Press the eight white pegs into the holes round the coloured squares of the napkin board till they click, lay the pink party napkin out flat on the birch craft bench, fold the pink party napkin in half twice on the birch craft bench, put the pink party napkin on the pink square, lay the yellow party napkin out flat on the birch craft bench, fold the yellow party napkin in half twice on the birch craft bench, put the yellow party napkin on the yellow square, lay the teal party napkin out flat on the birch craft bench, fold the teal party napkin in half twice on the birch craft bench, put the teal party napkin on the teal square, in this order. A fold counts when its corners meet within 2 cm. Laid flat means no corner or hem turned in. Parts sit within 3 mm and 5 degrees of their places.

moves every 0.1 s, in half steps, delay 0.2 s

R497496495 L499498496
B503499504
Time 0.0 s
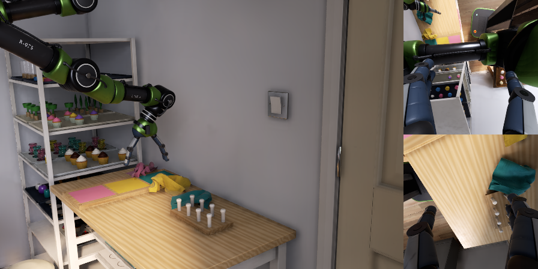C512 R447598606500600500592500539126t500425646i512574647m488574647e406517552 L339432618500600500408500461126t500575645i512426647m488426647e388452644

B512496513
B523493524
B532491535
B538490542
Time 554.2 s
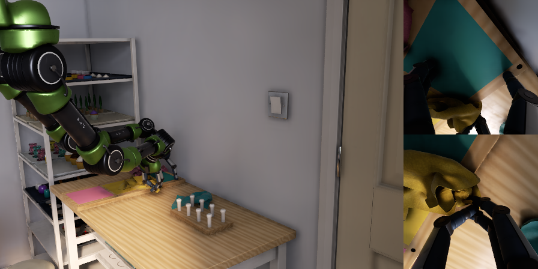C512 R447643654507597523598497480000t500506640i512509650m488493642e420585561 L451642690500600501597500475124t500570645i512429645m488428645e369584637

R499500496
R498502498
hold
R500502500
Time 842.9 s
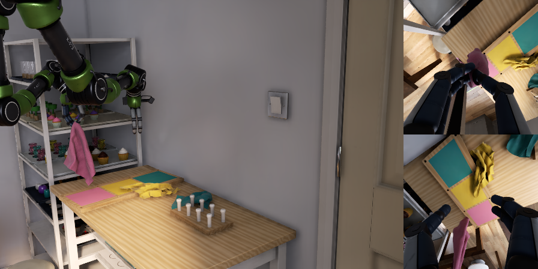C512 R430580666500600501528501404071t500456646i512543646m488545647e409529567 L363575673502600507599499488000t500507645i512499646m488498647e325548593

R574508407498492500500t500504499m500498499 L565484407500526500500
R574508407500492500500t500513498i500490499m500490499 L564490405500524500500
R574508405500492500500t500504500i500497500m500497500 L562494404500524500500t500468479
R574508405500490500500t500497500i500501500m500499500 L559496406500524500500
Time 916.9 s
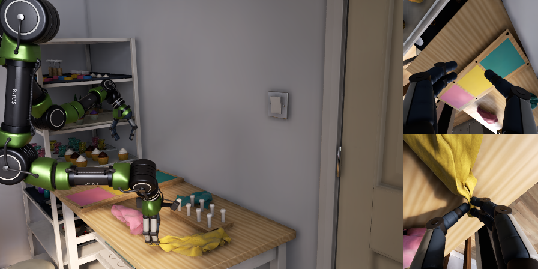C512 R460641534500600500486500401000t500490645i512508647m488505646e372571510 L407599710500600500599500486050t500534645i512467646m488467646e348562639

Rt500488501i500513500m500514500
Rt500497500i500504500
hold
Rm500499500
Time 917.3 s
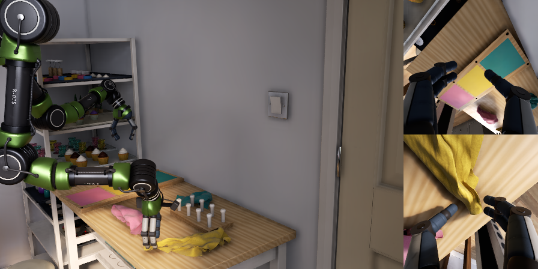C512 R460641534500600500486500401051t500465645i512533646m488533646e372571510 L407599710500600500599500486050t500534645i512467646m488467646e348562639

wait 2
R498498498
R502484500500498500500
R505466505
R510442510
R515424515502496500500
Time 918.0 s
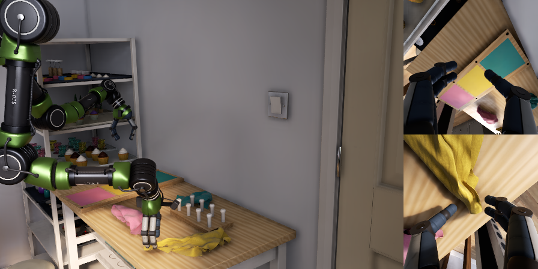C512 R460640534500600500486500401051t500465645i512533647m488533646e372571510 L407599710500600500599500486050t500534645i512467646m488467646e348562639

R524418523502492500500
R535420531500486500500
R543428539500482500500
R548432544500480502500
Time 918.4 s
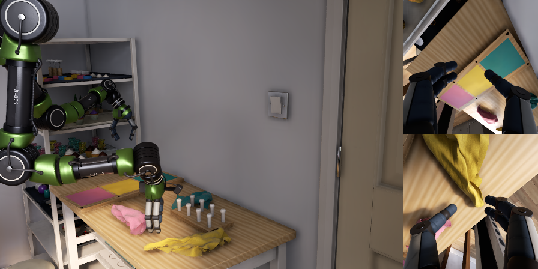C512 R463628537501600500489501401051t500465645i512533647m488533646e374572509 L407599710500600500599500486050t500534645i512467646m488467646e348562639

R552436547500480502500
R553436549500480500500
R553440551502478500500
R555446554502478500500
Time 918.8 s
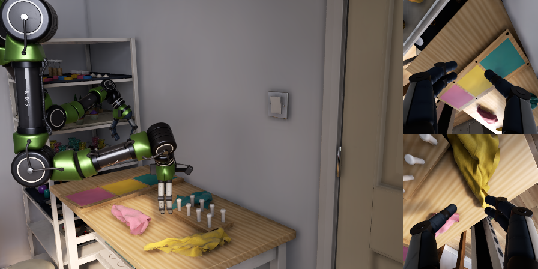C512 R471617545500600500500500400051t500465645i512533647m488533646e386573510 L407599710500600500599500486050t500534645i512467646m488467646e348562639

R560456557502478500500
R563466561500478500500
R564474568500476500500
R562480569500476500500
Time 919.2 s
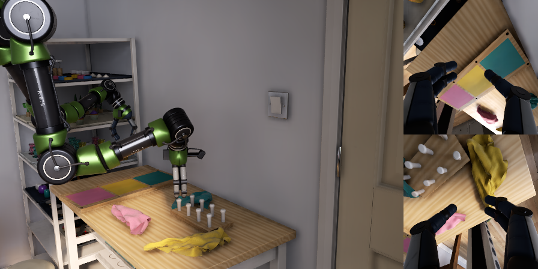C512 R481608554500600500513500401051t500465645i512533647m488533646e400573513 L407599710500600500599500486050t500534645i512467646m488467646e348562639

R551486563500480500500
R539490549502484500500
R524494531502490498500
hold
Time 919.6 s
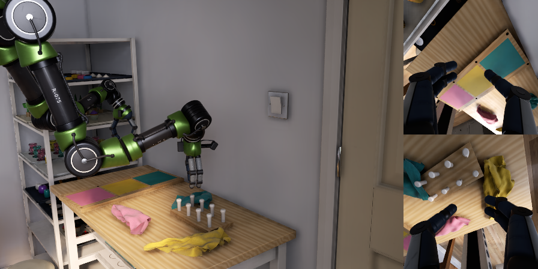C512 R491605566500600500526500403051t500465645i512533647m488533646e415570519 L407599710500600500599500486050t500534645i512467646m488467646e348562639

hold
R500498500
R500498498500500500500
hold
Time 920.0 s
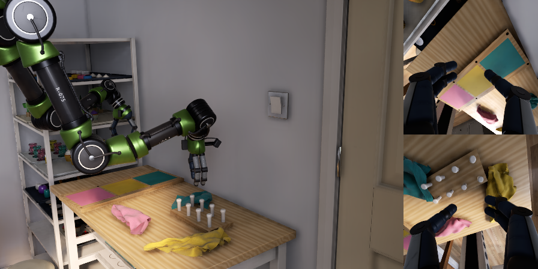C512 R493605569500600500529500404050t500465645i512533647m488533646e419569521 L407599710500600500599500486050t500534645i512467646m488467646e348562639

R503504496t500505500i500495500m500496500
R507516493500498500500
R516532489500494500500t500505500i500495500m500496500
R525548485500492500500t500505500i500495500m500496500
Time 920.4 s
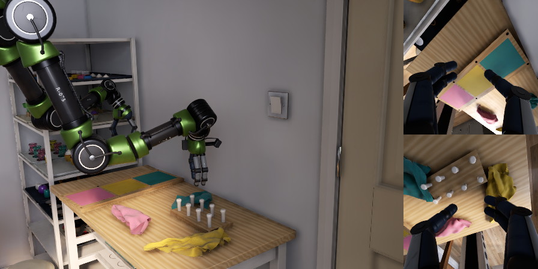C512 R494605569500600500529500404047t500467645i512531647m488531646e420569522 L407599710500600500599500486050t500534645i512467646m488467646e348562639

R532560482500490500500m500496500
R534564480500490500500t500507498i500495499m500495499
R533566480500492500500t500501500i500499500m500499500
R526570483500494500500t500506499i500495499m500496500
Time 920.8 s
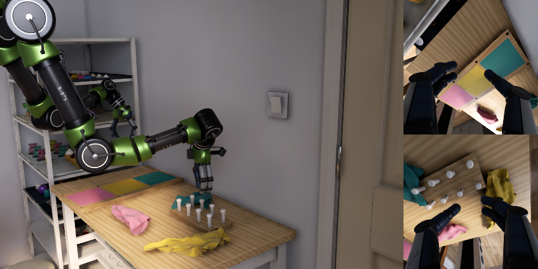C512 R498614566500600500534500406036t500473645i512526647m488527646e422568522 L407599710500600500599500486050t500534645i512467646m488467646e348562639

R517570487t500498501i500500501m500500501
R510560492
R503544495
R501524496i500501500
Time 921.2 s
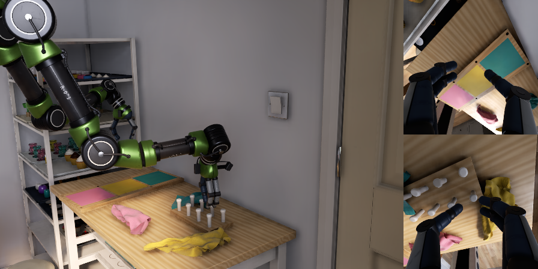C512 R503625564499600500537500407031t500476645i512523646m488524646e427567522 L407599710500600500599500486050t500534645i512467646m488467646e348562639

hold
hold
hold
R498504500
